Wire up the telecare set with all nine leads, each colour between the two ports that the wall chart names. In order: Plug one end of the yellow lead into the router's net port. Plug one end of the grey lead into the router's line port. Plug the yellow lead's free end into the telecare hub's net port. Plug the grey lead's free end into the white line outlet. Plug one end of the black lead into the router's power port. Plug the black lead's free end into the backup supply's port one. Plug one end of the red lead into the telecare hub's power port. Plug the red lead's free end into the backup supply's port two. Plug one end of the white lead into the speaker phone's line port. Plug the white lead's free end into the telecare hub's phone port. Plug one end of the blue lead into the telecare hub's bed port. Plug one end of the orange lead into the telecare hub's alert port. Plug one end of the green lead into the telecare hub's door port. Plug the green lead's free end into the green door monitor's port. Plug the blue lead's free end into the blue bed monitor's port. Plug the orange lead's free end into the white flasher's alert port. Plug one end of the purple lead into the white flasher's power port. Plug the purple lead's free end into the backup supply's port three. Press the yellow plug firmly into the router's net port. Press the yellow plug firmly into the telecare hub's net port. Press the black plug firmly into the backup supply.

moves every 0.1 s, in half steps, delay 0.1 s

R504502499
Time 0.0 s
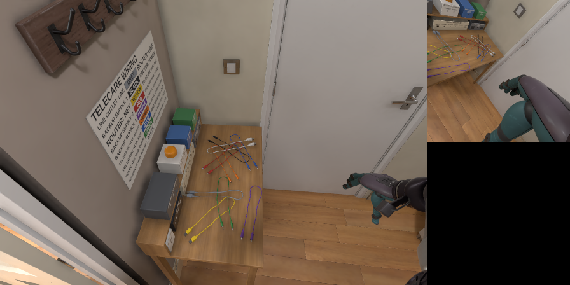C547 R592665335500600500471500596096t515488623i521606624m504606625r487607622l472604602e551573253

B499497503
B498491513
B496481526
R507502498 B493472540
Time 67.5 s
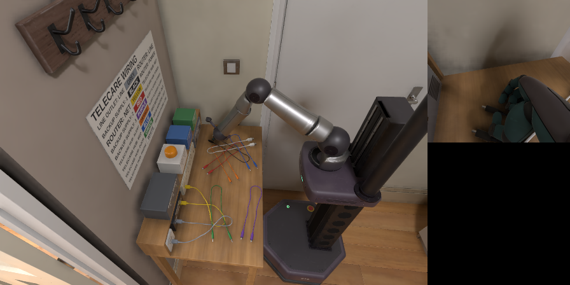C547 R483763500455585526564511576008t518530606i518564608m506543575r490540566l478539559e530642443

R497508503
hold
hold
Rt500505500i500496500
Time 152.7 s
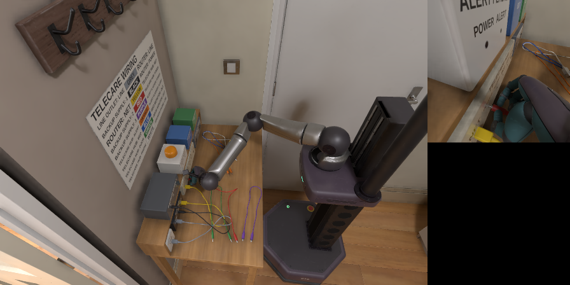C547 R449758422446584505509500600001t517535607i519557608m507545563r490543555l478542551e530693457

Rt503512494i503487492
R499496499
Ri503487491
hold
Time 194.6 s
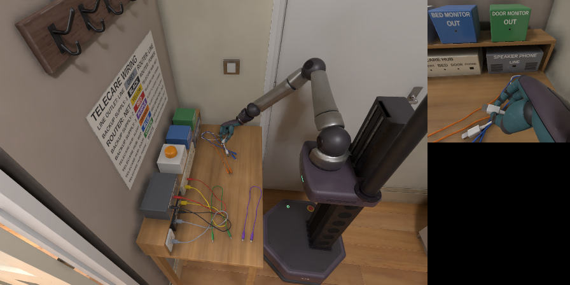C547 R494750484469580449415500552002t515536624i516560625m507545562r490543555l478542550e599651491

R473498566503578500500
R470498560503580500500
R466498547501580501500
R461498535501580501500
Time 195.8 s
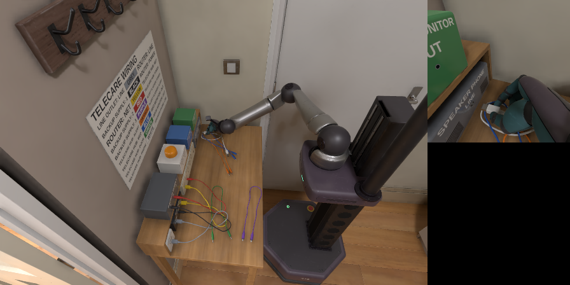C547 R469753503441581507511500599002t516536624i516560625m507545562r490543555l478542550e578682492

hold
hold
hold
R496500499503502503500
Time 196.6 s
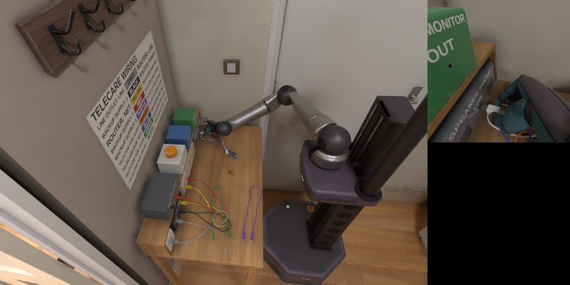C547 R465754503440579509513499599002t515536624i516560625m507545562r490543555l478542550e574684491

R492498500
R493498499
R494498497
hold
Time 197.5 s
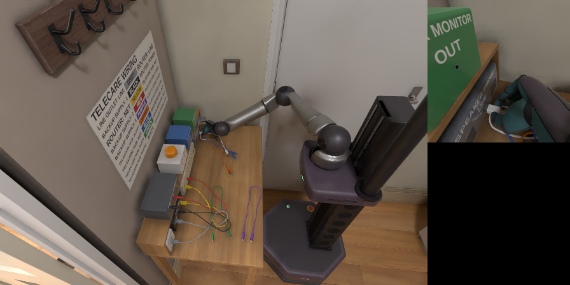C547 R463754504439579509513498599001t514536624i517560625m507545563r490543556l478542551e572684490

R484496493500500500500i506467483
R486496495r500500499
R484498493
R481498493
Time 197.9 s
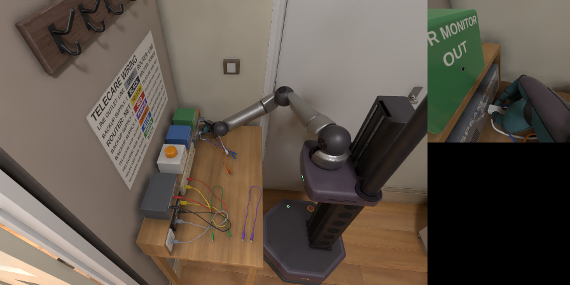C547 R461754504440579510514498599000t513538623i515560625m507545563r490543556l478542551e570684490

R481498493
R481500493
hold
hold
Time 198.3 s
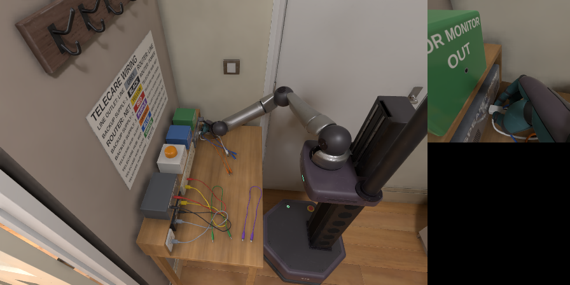C547 R460754504440579510515498599000t511538623i515561625m507545563r490543556l478542551e569684489

hold
R493500493
R500500492
R501500490
hold
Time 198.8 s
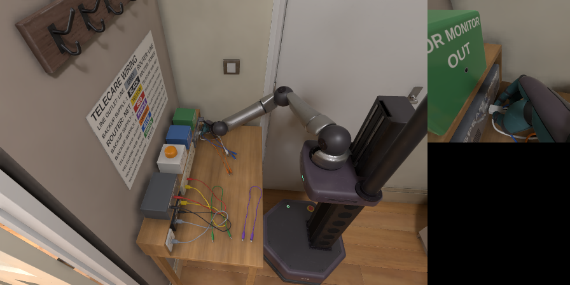C547 R461754504440579510514498599000t512538623i515561626m507545563r490543556l478542551e569684489

R493500490
R489500492
R483498492
R481498493
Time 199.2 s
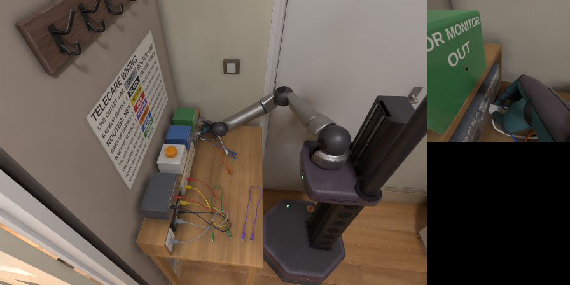C547 R461754503440579510514498599000t512538623i515561626m507545563r490543556l478542551e569684489

R481500493
Re493512496
R487500493
hold
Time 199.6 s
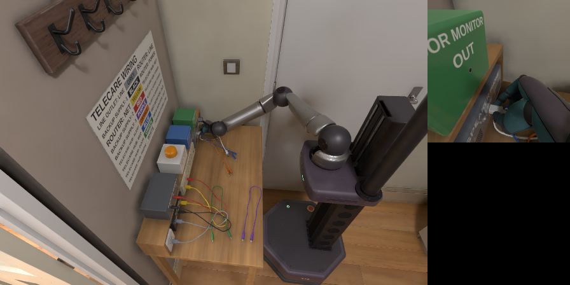C547 R460754504440579510514498599000t511538623i515561626m507545563r490543556l478542551e568684489

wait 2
R494500492
R498500490t506524490i505473488
Rt502508497i502490497
R497500492t500499500i500501500
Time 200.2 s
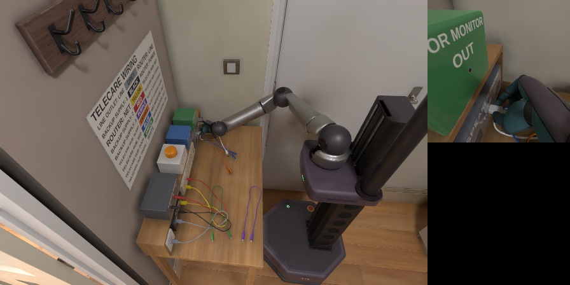C547 R460754503440579510514498599000t512538623i515561626m507545563r490543556l478542551e569685489

Rt499497500i499502500
Rt500495500i500503499
Rt502489501i500505499m500499505r500498504l500499501
R503498497i500505499m500500504r500499504l501497503
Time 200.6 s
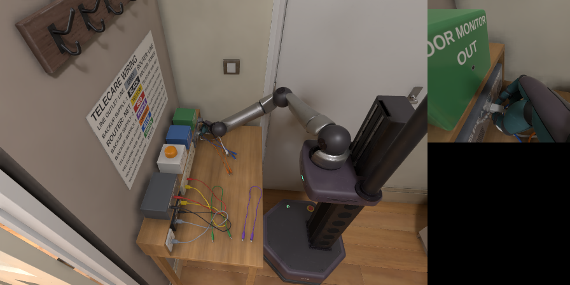C547 R459754503440579509513498599005t511536623i515566626m507545563r490543556l478542551e569685489

Rt502494501m499500506r500498507l501498505
R504496499t502498501i500499500m499500506l501499503
R511486497t501499501m500500504r500500504l500500502
R524472495500496500500m500500502r500500502l500500502
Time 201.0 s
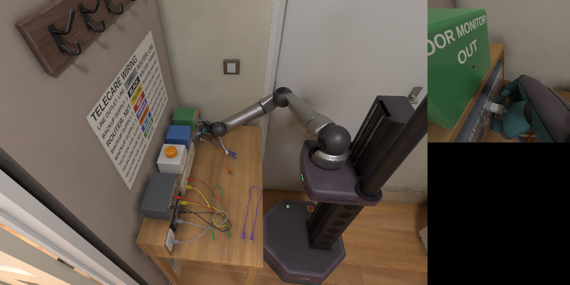C547 R459754502439579509513499599016t514526624i515571625m506545570r490540563l479539556e569685489

R556450490501476499500i500498500m500500502r500500502
R586436486500452497500t501500500
R597438480500426494500r500500501l500500502e655420533
R591450474500410494500m500499501e650410517
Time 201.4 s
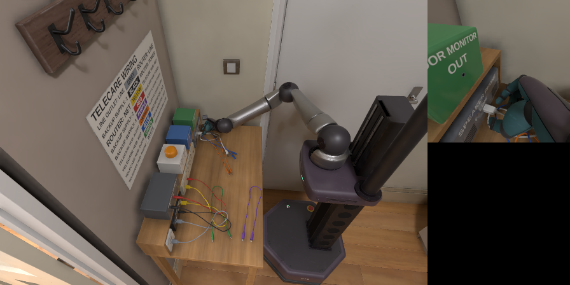C547 R466747501439579503502498600015t514526625i515568625m506544573r490541565l478539558e579678493

R573466470501402493500r500500501e615396499
R562476468501402493500e559362479
R548484468500410494500e492338459
R538486472503420497500e428322433
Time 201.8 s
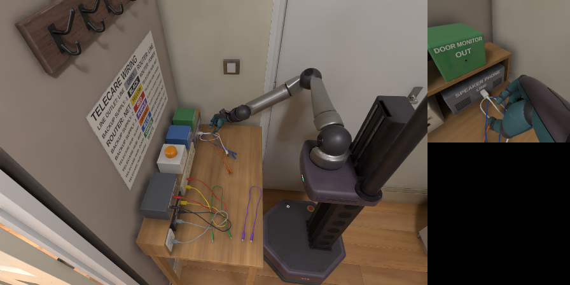C547 R480741496450582473451499587014t515526625i515568625m506543574r490541566l478539559e600662494

R529482478503426500500e390342421
R529486478506420500500e385386426
R532492470506410497500
R537506461506402494500
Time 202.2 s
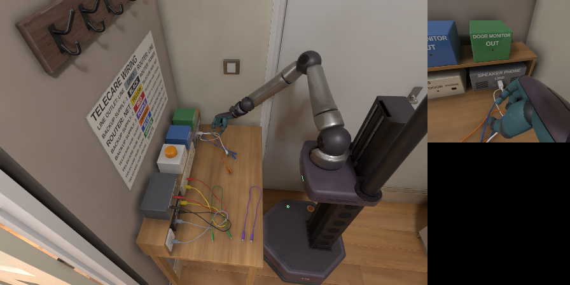C547 R486740491468584456418498557014t515526625i515568625m506543574r490541566l478539559e586636483

R536516457506398494500
R534532453504398496500
R530546451506404497500
R525556454504428499500
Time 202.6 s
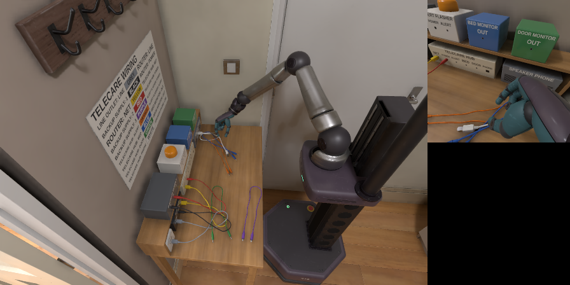C547 R492742484498586449400499503014t515526625i515568625m506543574r490541566l478539559e574637480

R519556463503456500500
R512540476
hold
R501506496500498500500
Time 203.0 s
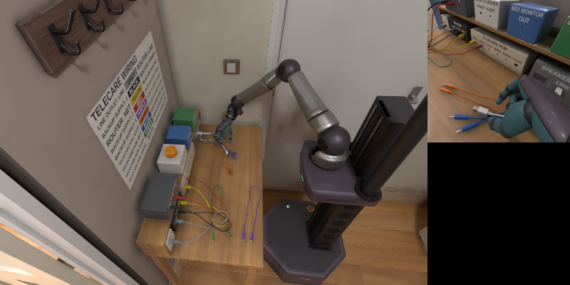C547 R496751477515587452404500471014t515526625i515568625m506543574r490541566l478539559e568645482

hold
hold
hold
R517506480
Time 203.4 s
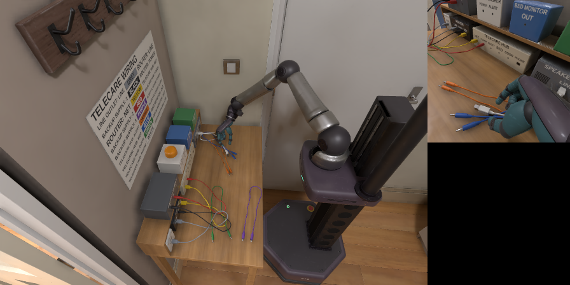C547 R496752477515587452405500470014t515526625i515568625m506543574r490541566l478539559e567646482

R528516466
R530522463
R524522473
R512516484
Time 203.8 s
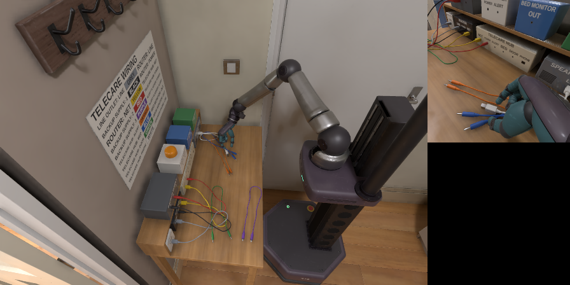C547 R499754473515587452405500470014t515526625i515568625m506543574r490541566l478539559e569645482

hold
hold
R503498497
hold
hold
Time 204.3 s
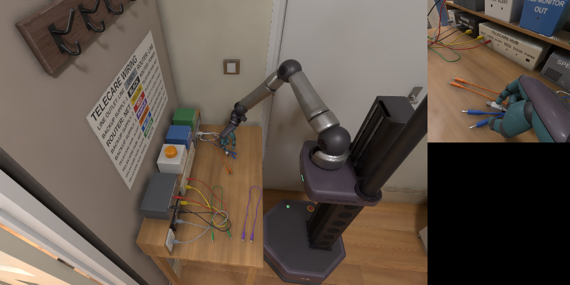C547 R501756471515587452405500470014t515526625i515568625m506543574r490541566l478539559e570646483

R501500499
R503502500499498499500
R504504499
R504504499
R501504499
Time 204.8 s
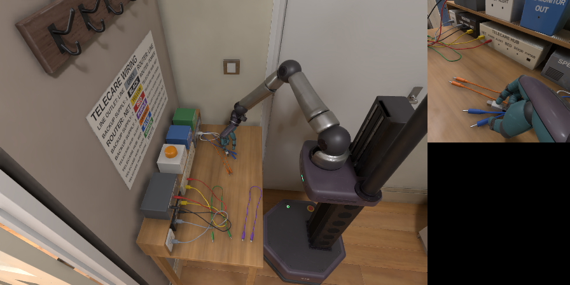C547 R501757471516586452405500469014t515526625i515568625m506543574r490541566l478539559e569646483

R501506499
hold
R501498499
hold
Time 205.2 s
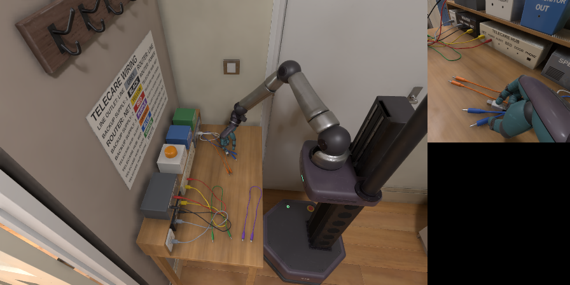C547 R501757471516586452405500469014t515526625i515567625m506543574r490541566l478539559e569647483

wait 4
R497498497i499501501
R493498496501502501500
R489498495
R487500493
